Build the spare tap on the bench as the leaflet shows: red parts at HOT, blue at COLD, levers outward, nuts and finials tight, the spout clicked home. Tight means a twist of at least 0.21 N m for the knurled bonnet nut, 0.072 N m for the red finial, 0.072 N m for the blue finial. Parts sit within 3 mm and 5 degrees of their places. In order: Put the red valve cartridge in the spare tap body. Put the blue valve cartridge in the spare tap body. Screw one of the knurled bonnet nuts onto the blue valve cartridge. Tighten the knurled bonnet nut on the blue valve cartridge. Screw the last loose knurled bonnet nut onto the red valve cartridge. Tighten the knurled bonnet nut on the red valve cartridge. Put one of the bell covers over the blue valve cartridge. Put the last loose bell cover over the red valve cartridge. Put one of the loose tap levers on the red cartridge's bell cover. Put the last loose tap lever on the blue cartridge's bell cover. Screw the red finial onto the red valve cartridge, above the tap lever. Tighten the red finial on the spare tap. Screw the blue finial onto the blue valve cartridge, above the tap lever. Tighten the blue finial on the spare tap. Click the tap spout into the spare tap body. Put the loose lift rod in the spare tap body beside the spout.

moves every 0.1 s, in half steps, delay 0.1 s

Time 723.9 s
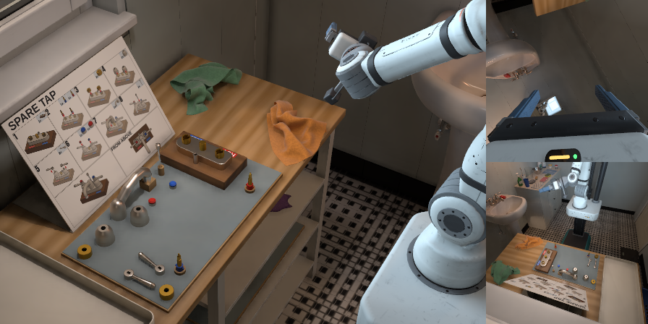C542 R559698565512530595412460524110e611625464

hold
B504500500
B514500500
B526500500
B534500500
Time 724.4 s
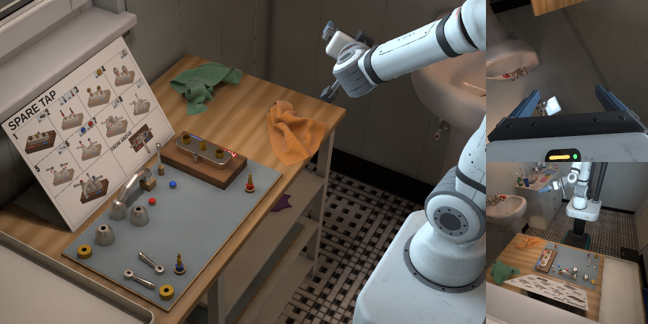C542 R556698567512530595412459524110e609625465

B535500500
B529500500
B518500500
hold
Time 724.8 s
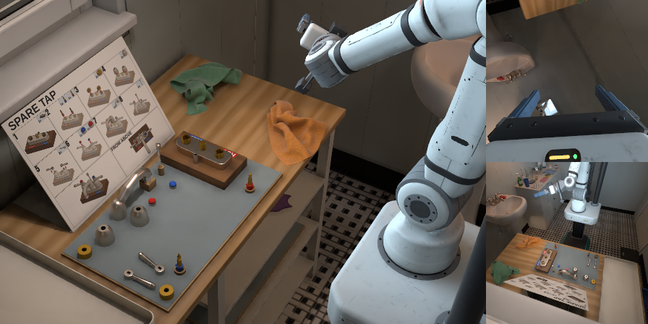C542 R544699574512530595412460524110e598625473

hold
hold
hold
hold
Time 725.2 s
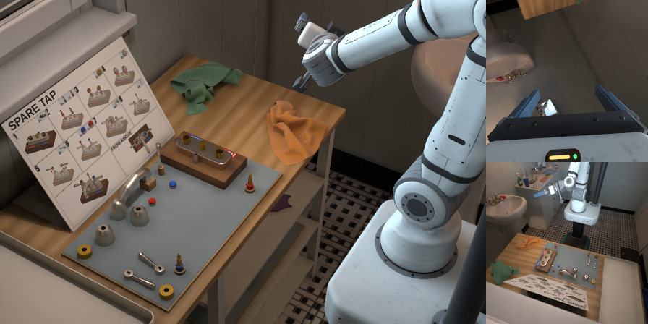C542 R544698574512530595412460524110e596625473

hold
R500504500498504506500
R498510498495508514460
R496514498494512524460
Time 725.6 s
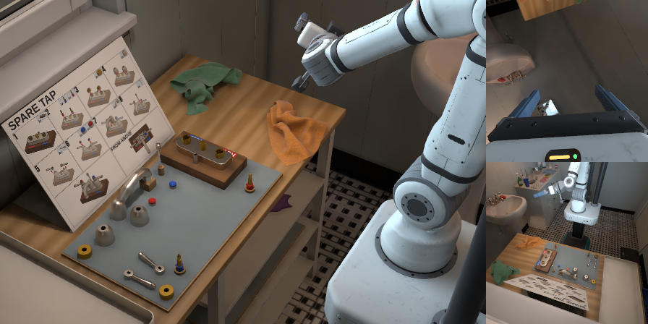C542 R544699574513531594413457526110e596625474

R494518496492514533460
R492520497490516535460
R492522495490518535460
R492522495492518535460
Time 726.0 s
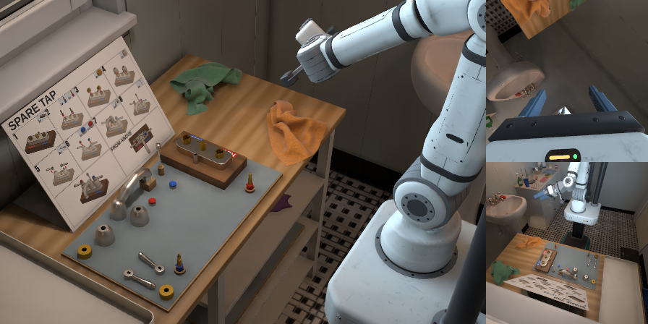C542 R542703573515540591428441537080e594625475

R490520493492520535460
R488520493490520535463
R488520493490520535500
R488520493492520533500
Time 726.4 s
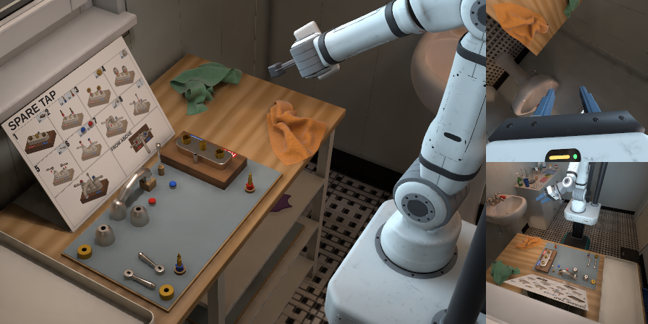C542 R540707572517549586451429550044e592625477

R485520491492520533500
R483520489490522533500
R485520489490522533500
R483518489492522533500
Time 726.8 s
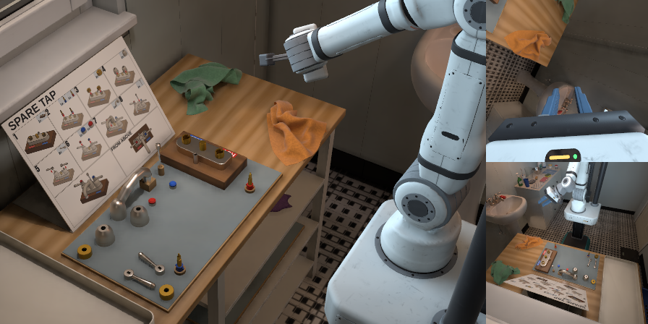C542 R537711570517558580478423560030e590624478

R483518489492522533500
R481518489492524533500
R481516489492524531500
R479516487492524531500
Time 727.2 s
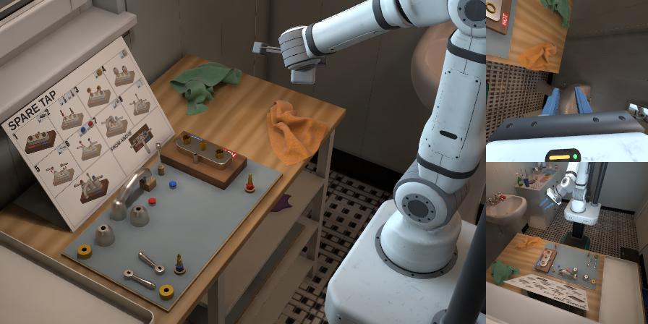C542 R533715568515566574507425566030e588624480

R479516487490524531500
R479516487490526531500
R477514487492526531500
R475514486492526529500
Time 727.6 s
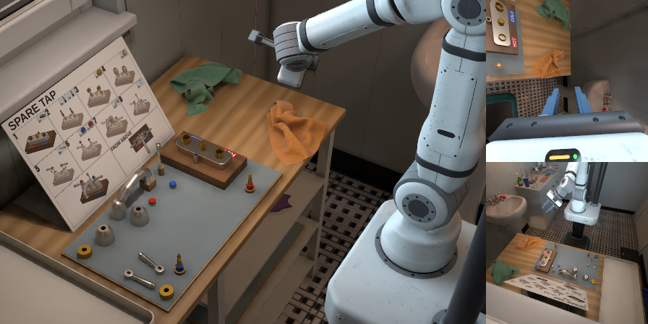C542 R529719565513573567535434566030e586624481

R475514486490526529500
R475514486490526529500
R475512486490528529500
R473512486492528527500
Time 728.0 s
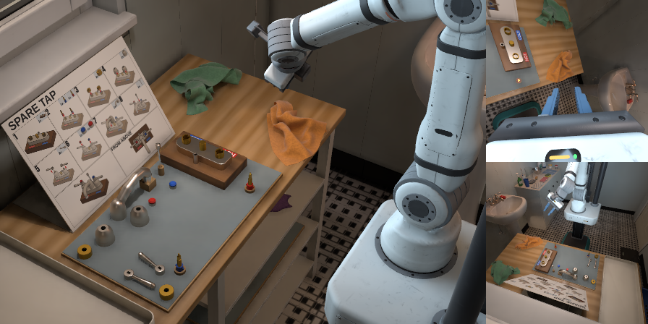C542 R523722562509580559563450559030e583624483

R471512486492528527500
R473512486490528527500
R473508484490528527500
R471508486490528527500
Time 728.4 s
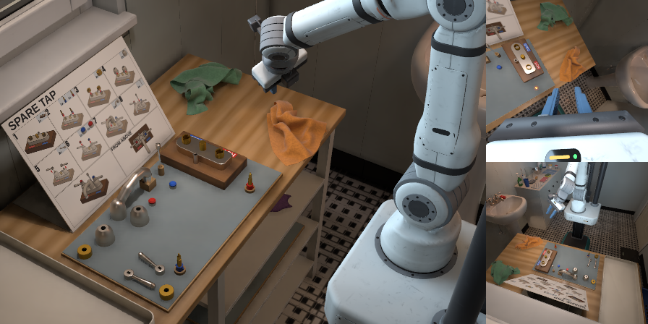C542 R518724559505585553580465549030e581625484

R469508486490528527500
R471508486488530525500
R471506484488530525500
R471504486489528523500
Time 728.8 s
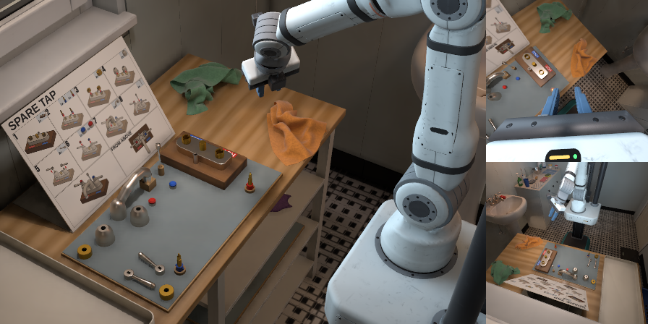C542 R511726556499590545595486529030e579625486

R473504488491526521500
R477504489493520516500
R484502493495512510500
R492500497496506506500
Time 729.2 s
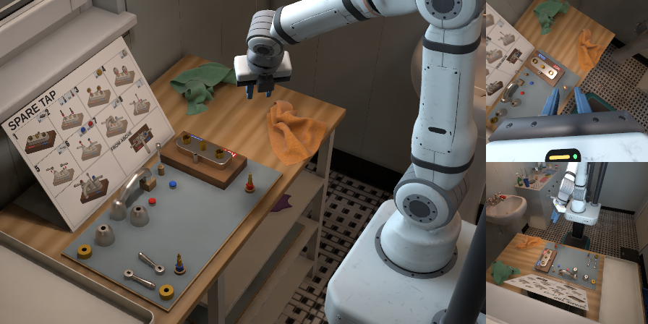C542 R506726554495591541599498516030e577625487

hold
R502500500
hold
hold
R500504500
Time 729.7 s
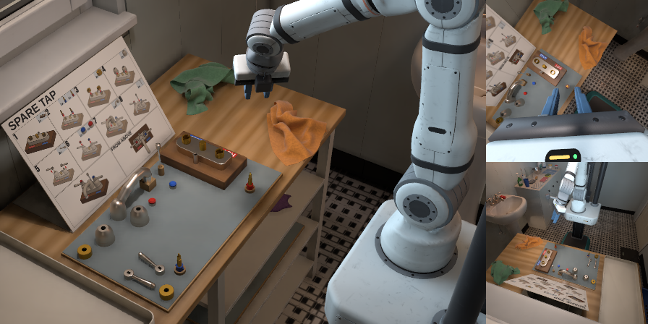C542 R506726553494592540599500514030e577625487

R500514500e500516500
R500526500e500530500
R500536500e502540500
R500544500e498542502
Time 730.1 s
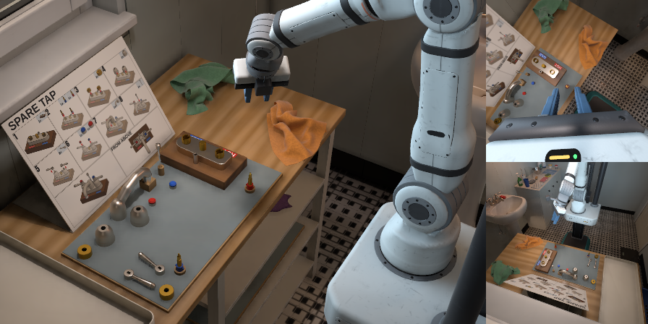C542 R506729553494592540599500514030e577628487

R500556500e494544504
R500550500e496544502
R500546500e498544500
R500542500e500544500
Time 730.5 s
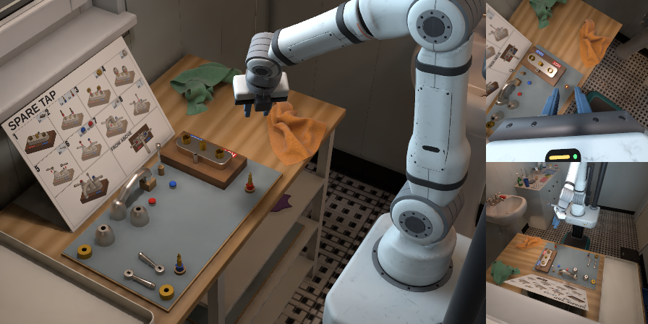C542 R506740553494592540599500514030e576637487

R500544500e500544500
R500540500e500544500
R500542500e500542500
R500540500e500542500
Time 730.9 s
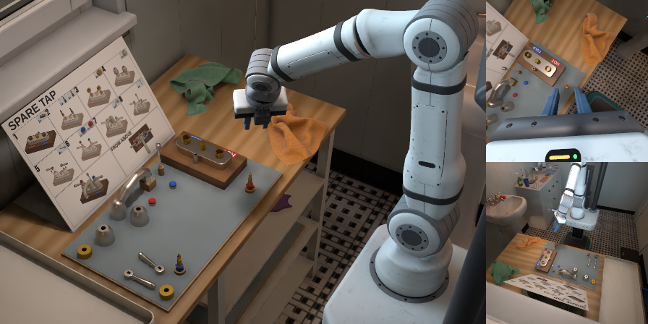C542 R506750553494592540599500514030e576648487

R500542500e500542500
R500540500e500542500
R500542500e500542500
R500542500e500542500
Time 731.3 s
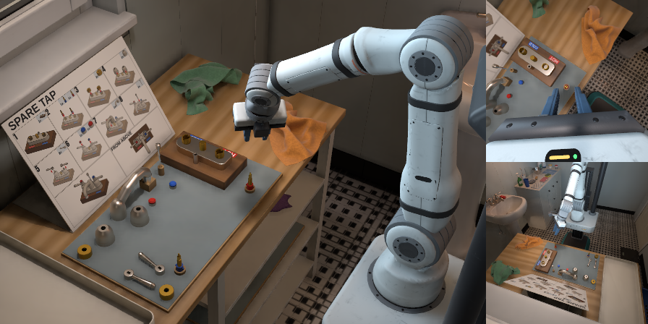C542 R506758553494592540599500514030e576655487

R500542500e500542500
R500540500e500542500
R500540500e500542500
R500540500e500542500
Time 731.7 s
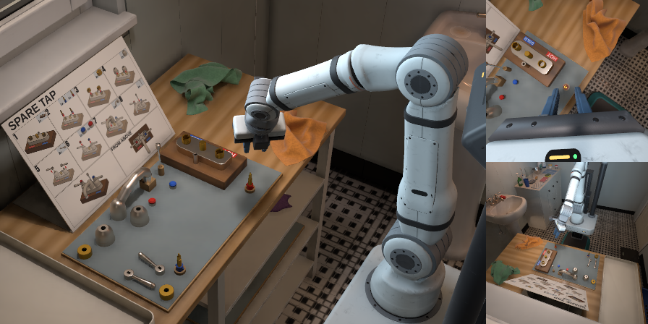C542 R506766553494592540599500514030e576663487

R500540500e502542500
R500540500e502542500
R500536500e504542498
R500526500e506540496
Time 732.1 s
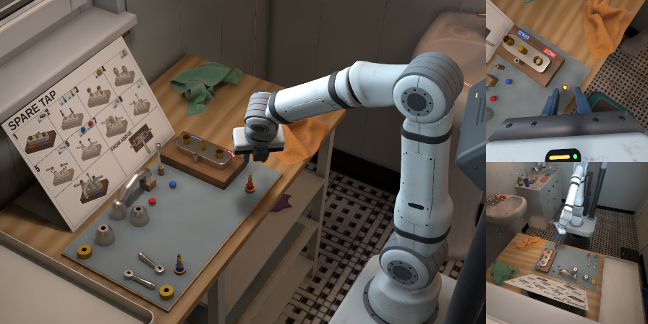C542 R506776553494592540599500514030e577674487

R500516500e504524498
hold
hold
hold
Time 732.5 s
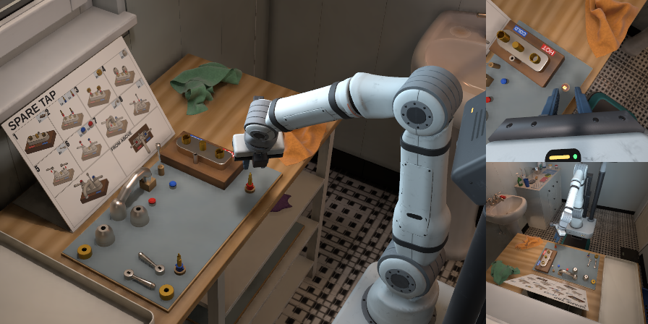C542 R506779553494592540599500514030e577678487

hold
R498506504
R495516508
R489530513500498500500
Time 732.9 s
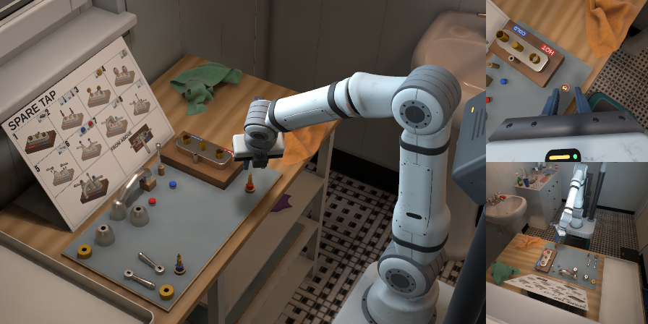C542 R505780554494592540599500514030e577677487

R489542513
R493548508
R496548502
R500540500
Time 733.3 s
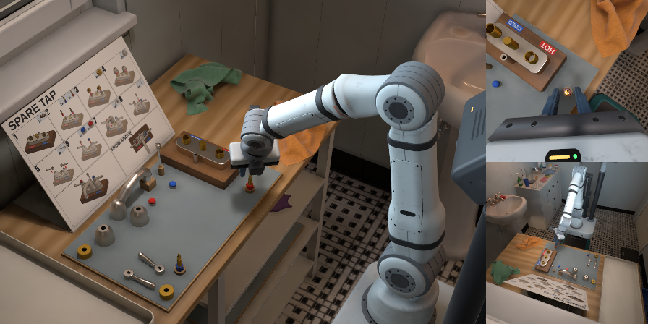C542 R504789556494592540599500515030e569679492

R500532500
R500522500
R500514500
hold
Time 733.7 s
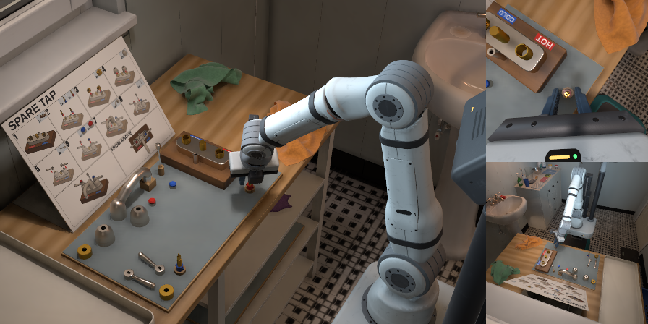C542 R503794556494592540599500515030e567680494

hold
R500500500500500500470
hold
hold
hold
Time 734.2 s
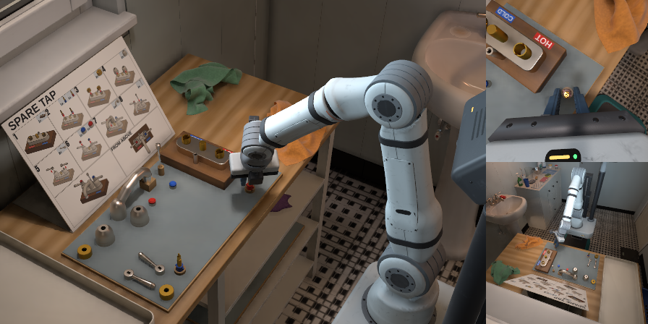C542 R504795556494592540599500515020e566680494

hold
hold
hold
hold
R500484500500498500500
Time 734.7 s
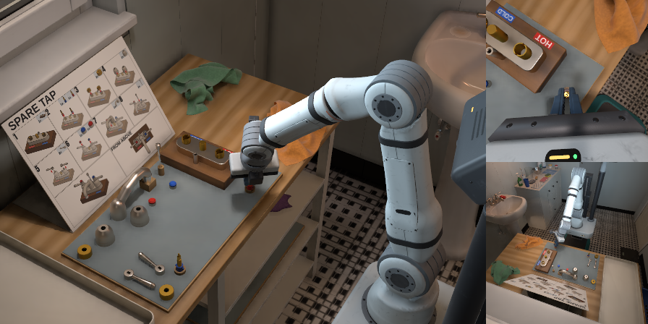C542 R504795556494592540599500515008e566680494

R500468500500496500500
R498464500500484500500
R494470502500472500500
R490472505500464500500
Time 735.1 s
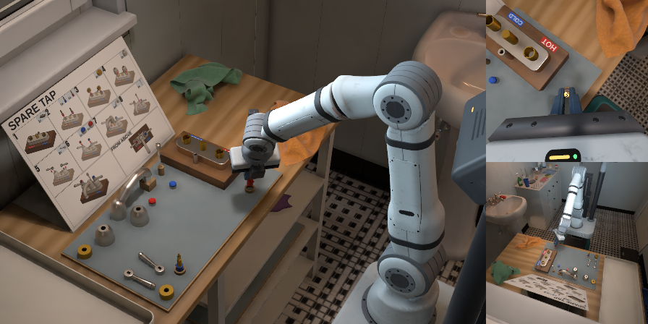C542 R503789556491592539597500523008e570679492

R488472507500460500500
R487472511500458500500
R485474513500460500500
R483476513500460498500
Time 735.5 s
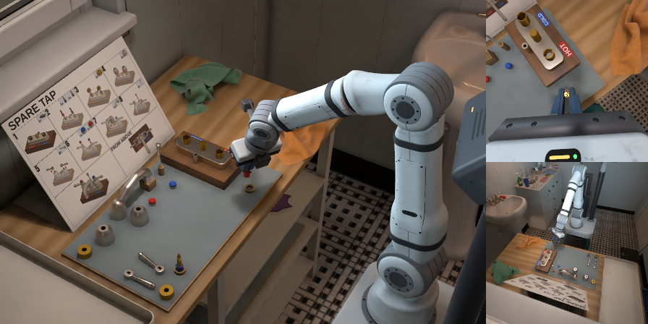C542 R501783558480592535587500550008e574678490

R481478513500458500500
R481480515500458500500
R481480515500460500500
R481482515500460500500
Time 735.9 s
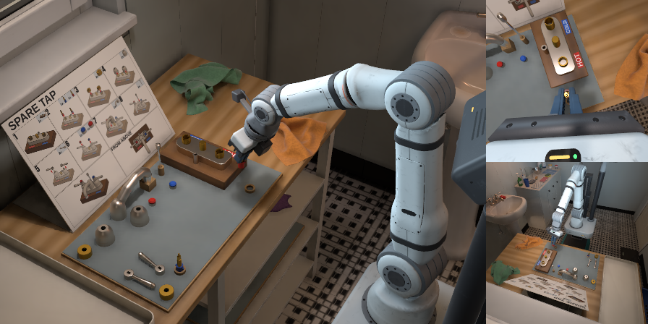C542 R497779561471592528569500572008e575678491

R481484515500458500500
R481484517500458500500
R479484517502458500500
R479486517502460500500
